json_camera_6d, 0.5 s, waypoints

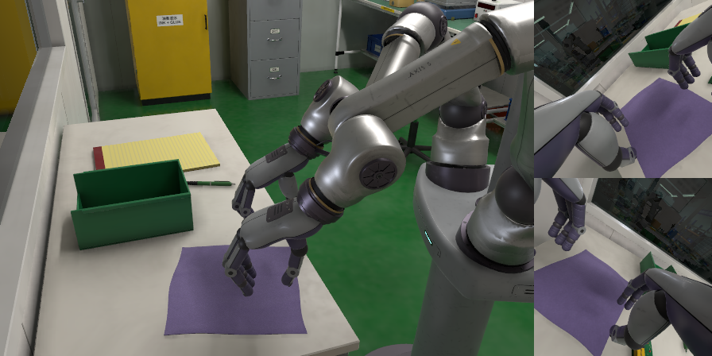R 2 81 869, -1 89 46, -100 3 -9, 37, tips 16 25 137, 25 78 138, 5 79 138, -14 79 134. L 2 145 706, -1 86 52, 100 5 -5, 38, tips 17 -24 137, 25 -78 138, 6 -79 137, -14 -79 134. Camera 568, 0 -87 -49
{"right": {"position": [0.002, 0.081, 0.869], "rotation": [0.096, 0.460, -0.883, -0.995, 0.035, -0.090], "gripper": 0.037, "thumb": [0.016, 0.025, 0.137], "index": [0.025, 0.078, 0.138], "middle": [0.005, 0.079, 0.138], "ring": [-0.014, 0.079, 0.134]}, "left": {"position": [0.002, 0.145, 0.706], "rotation": [0.070, -0.514, 0.855, 0.997, 0.049, -0.053], "gripper": 0.038, "thumb": [0.017, -0.024, 0.137], "index": [0.025, -0.078, 0.138], "middle": [0.006, -0.079, 0.137], "ring": [-0.014, -0.079, 0.134]}}

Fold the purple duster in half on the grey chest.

{"right": {"position": [0.000, 0.076, 0.869], "rotation": [0.095, 0.462, -0.882, -0.995, 0.037, -0.087], "gripper": 0.037, "thumb": [0.016, 0.025, 0.137], "index": [0.025, 0.078, 0.138], "middle": [0.005, 0.078, 0.138], "ring": [-0.014, 0.079, 0.134]}, "left": {"position": [-0.004, 0.160, 0.710], "rotation": [0.073, -0.514, 0.854, 0.997, 0.048, -0.056], "gripper": 0.038, "thumb": [0.017, -0.024, 0.137], "index": [0.025, -0.079, 0.138], "middle": [0.005, -0.079, 0.137], "ring": [-0.015, -0.079, 0.134]}}
